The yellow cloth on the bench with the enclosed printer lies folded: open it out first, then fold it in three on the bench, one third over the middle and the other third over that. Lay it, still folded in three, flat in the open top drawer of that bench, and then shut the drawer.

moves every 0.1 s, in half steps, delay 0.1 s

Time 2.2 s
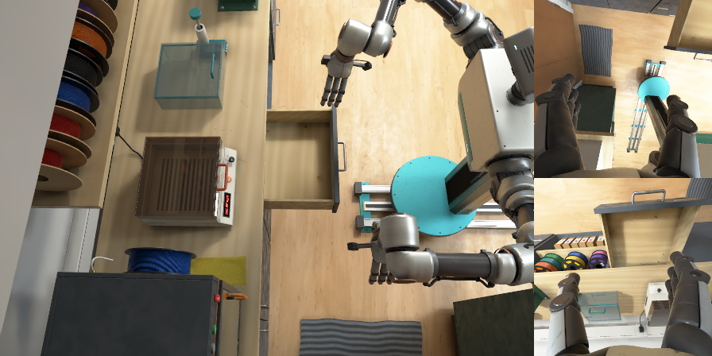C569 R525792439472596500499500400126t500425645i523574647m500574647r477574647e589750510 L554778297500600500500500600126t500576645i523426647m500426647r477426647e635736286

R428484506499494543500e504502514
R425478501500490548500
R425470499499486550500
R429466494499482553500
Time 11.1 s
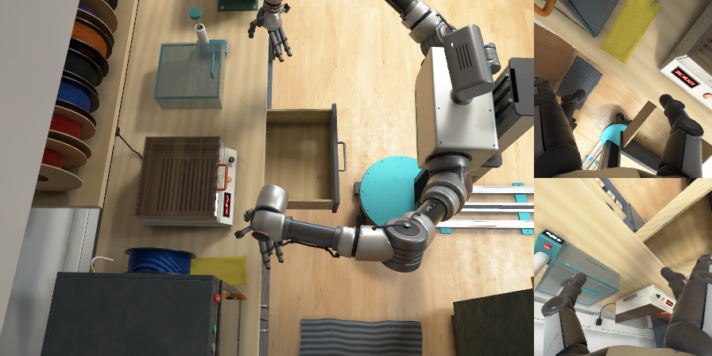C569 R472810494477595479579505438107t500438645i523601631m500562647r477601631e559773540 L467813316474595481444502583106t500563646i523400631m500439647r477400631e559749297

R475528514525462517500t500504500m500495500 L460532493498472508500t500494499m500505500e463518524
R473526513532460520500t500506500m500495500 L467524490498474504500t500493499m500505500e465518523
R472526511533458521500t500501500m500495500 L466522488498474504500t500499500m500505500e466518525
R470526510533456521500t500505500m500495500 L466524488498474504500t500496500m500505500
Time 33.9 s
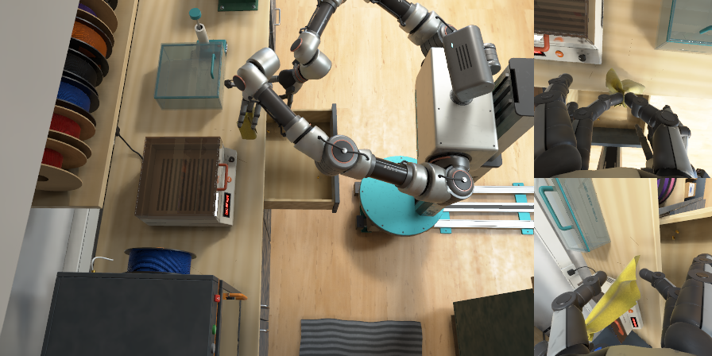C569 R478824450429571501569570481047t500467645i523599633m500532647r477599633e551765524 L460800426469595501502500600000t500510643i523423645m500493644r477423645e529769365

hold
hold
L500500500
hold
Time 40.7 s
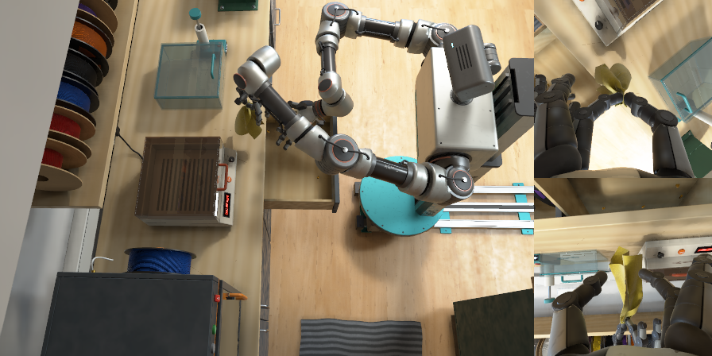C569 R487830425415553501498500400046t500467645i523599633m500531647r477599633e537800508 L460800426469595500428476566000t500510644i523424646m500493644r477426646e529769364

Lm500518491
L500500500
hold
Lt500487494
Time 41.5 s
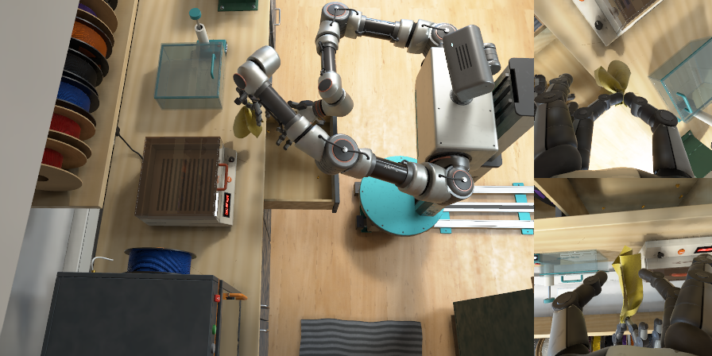C569 R487830425415553501498500400046t500467645i523599633m500531647r477599633e537800508 L460800426469595500428476566000t500510644i523423646m500493644r477423645e529769364

hold
hold
hold
hold
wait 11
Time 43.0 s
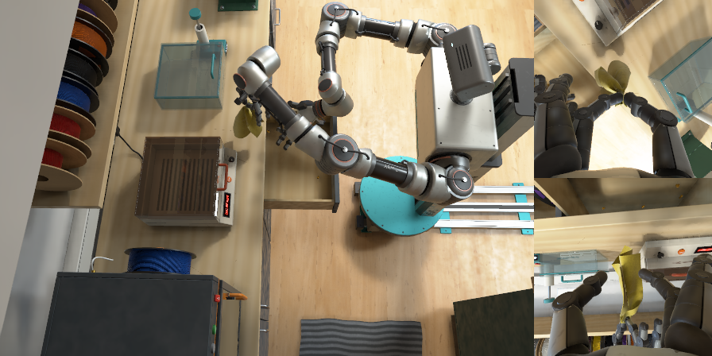C569 R487830425415553501498500400046t500467645i523599633m500531647r477599633e537800508 L460800426469595500428476566000t500510644i523423646m500493644r477422645e529769364

hold
hold
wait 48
R497500499m500499500
R481498503t500502500i500504497m500496499
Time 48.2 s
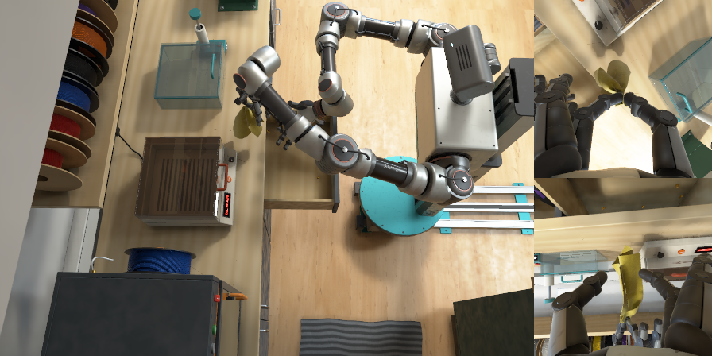C569 R487830425415553501498500400045t500467645i523599633m500531647r477599633e536800508 L460800426469595500428476566000t500510644i523423646m500493645r477422645e529769364

R464496507t500507498i500502498m500488497r500502498
R458496508t500502500i500503497m500497500r500504496
R458496508t500510498i500500499m500486497r500502498
R458494508t500500501i500502498m500503501r500505496
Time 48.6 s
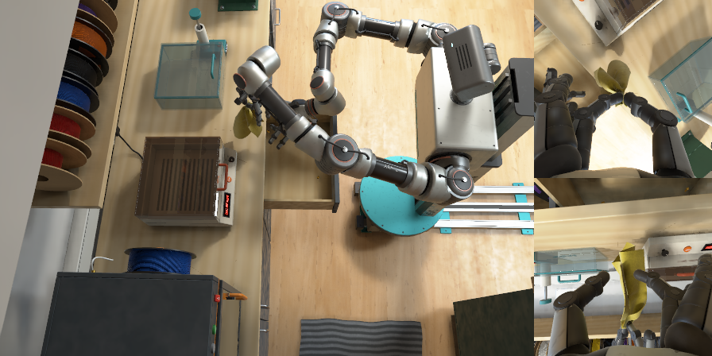C569 R479829426415553502498500400034t500472644i523601630m500523646r477598633e537800509 L460800426469595500428476566000t500510644i523423646m500493645r477422645e529769364

R459496507t500504500i500501500m500494499r500504496
R466502506t500511498i500498502m500486496r500502499
R472506501t500501500i500501500m500501501r500504497
R476508499t500501500m500501501e499500496
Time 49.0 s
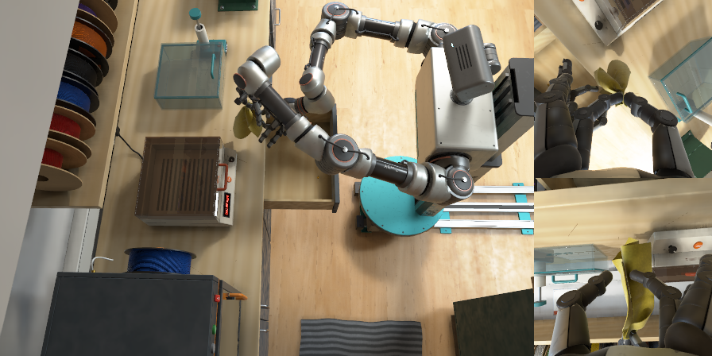C569 R471829427415553502498500400016t500479643i523601631m500513644r477599632e537801509 L460800426469595500428476566000t500510644i523423646m500493645r477422645e529769364

R478508500t500497501m500509503
R487504502t500499501r500502498
hold
hold
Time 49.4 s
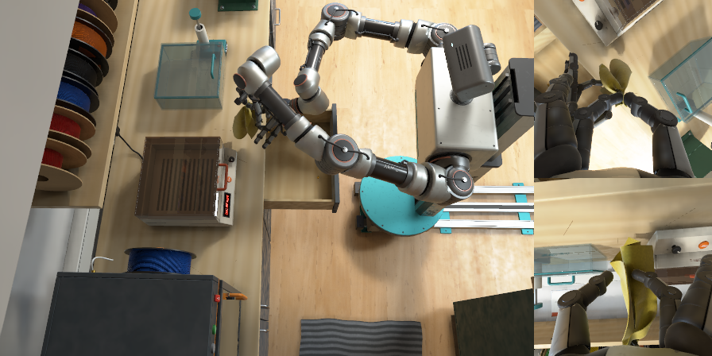C569 R468830428415553501498500400027t500476645i523602629m500521646r477601631e537801508 L460800426469595500428476566000t500510644i523423646m500493645r477422645e529769364

Rt500502500m500498500
Rt500503499m500495498r500501499
Rt500512496i500496503m500481493r500499501
Rt500502499i500499500m500496499r500502498
Rt500510497i500497503m500486495r500500499
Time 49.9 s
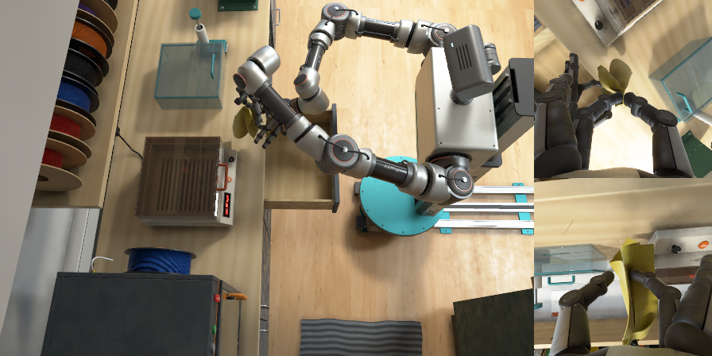C569 R468830428415553501498500400012t500482643i523600631m500512643r477600632e537801508 L460800426469595500428476566000t500510644i523423646m500493645r477422645e529769364

Rt500496502i500503498m500509504r500503497
Rt500498502m500506503
Rt500497502i500501499m500504503r500504496
Rt500505499i500498501m500491497r500502498
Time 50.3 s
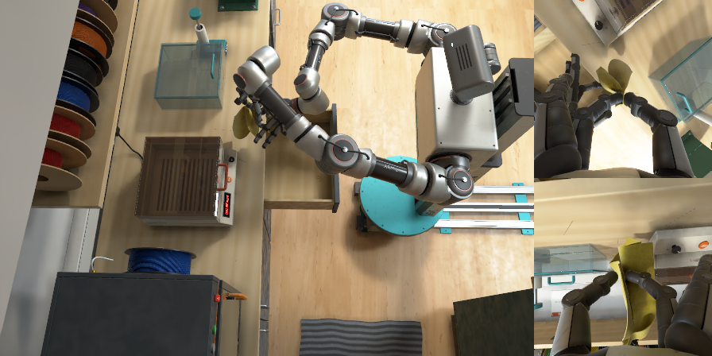C569 R468830428415553501498500400015t500482644i523602629m500515646r477599632e537801508 L460800426469595500428476566000t500510644i523423646m500493645r477422645e529769364

Rt500503501i500500499m500498501r500504497
Rt500507498i500499500m500491497r500503497
Rt500517493i500497503m500478489r500501499
Rt500502501i500502499m500501502r500504497
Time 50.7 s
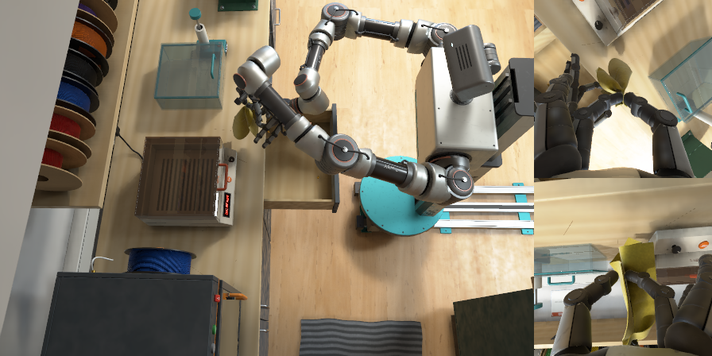C569 R468830428415553501498500400004t500486644i523601630m500508644r477599633e537801508 L460800426469595500428476566000t500510644i523423646m500493645r477422645e529769364

Rt500502500i500500501m500498500r500503497
Rt500512495i500496503m500484492r500502499
Rt500521489i500494505m500471481r500497502
Rt500522488i500494505m500470480r500495504
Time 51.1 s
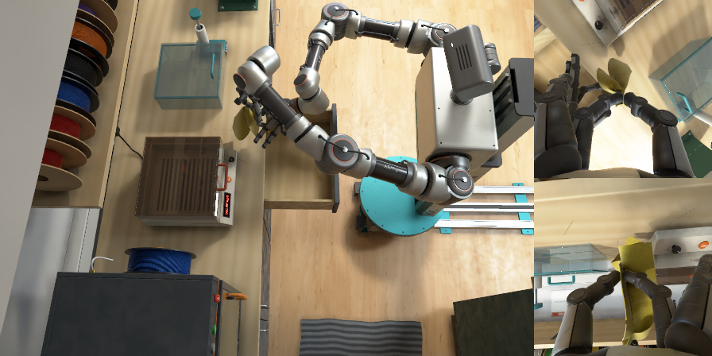C569 R468830428415553501498500400000t500489643i523599633m500505644r477598633e537801508 L460800426469595500428476566000t500510644i523423646m500493645r477422645e529769364

Rt500527484i500494505m500464473r500494505
Rt500527483i500493505r500493505
Rm500464473
Rt500528482
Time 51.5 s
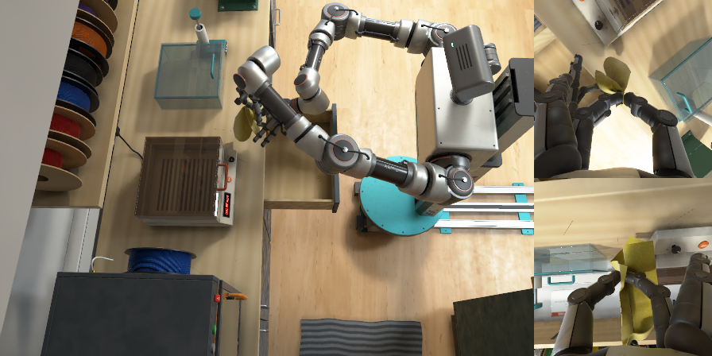C569 R468830428415553502498500400000t500489644i523591638m500503643r477591639e537801508 L460800426469595500428476566000t500510644i523423646m500493645r477422645e529769364

Ri500496503m500463472r500496503
Rt500528483i500495503r500496503
Ri500496502r500497502
Ri500499500r500501499
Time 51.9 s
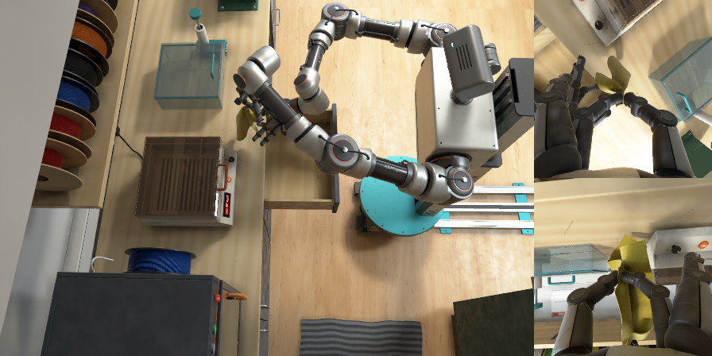C569 R468830427415553501498500400000t500489644i523586642m500503643r477587641e537801508 L460800426469595500428476566000t500510644i523423646m500493645r477422645e529769364

Rt500529482i500499501m500463471
Ri500496502
Ri500497502
Ri500501499
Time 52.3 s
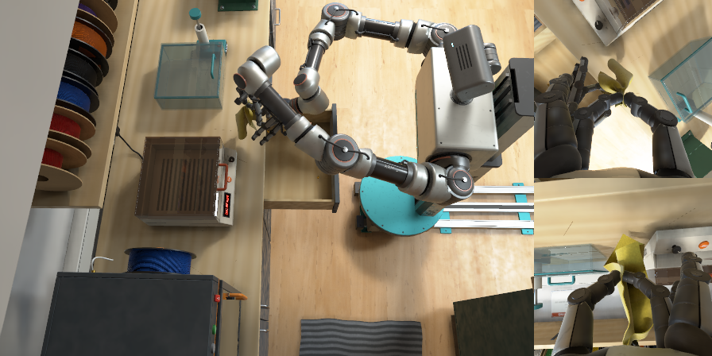C569 R468830428415553502498500400000t500489644i523583643m500504644r477584643e537801508 L460800426469595500428476566000t500510644i523423646m500493645r477422645e529769364

Ri500500499
hold
Ri500498501
Ri500495502
